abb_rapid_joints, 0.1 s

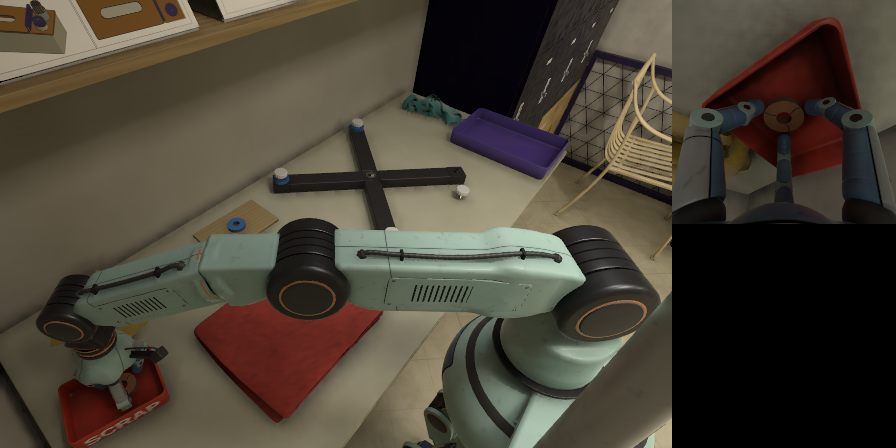R joints -40 78 31 -3 63 -62, 554 472 22, 7 6 -100, -22 97 5, 51, tips 0 -34 146, 29 18 146, -28 16 146. Torso joints 321. Base. Camera 65 472 761, 44 -57 -70, -77 -64 4
MoveAbsJ [-39.8,78.4,30.6,-2.5,62.8,-61.9], vmax, fine, tool0;
g_MoveTo 51.2;
Set_thumb [0.0,-34.0,146.1];
Set_index [29.2,17.7,146.3];
Set_middle [-28.3,16.4,145.5];
Set_torso [321.1];
Set_base [0.0,0.0,0.0];

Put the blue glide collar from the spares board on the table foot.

MoveAbsJ [-39.8,76.6,32.4,-2.5,62.8,-61.9], vmax, fine, tool0;
g_MoveTo 53.3;
Set_thumb [0.0,-34.2,146.0];
Set_index [29.6,17.4,146.3];
Set_middle [-30.0,17.1,146.5];
Set_base [0.0,-0.2,0.0];
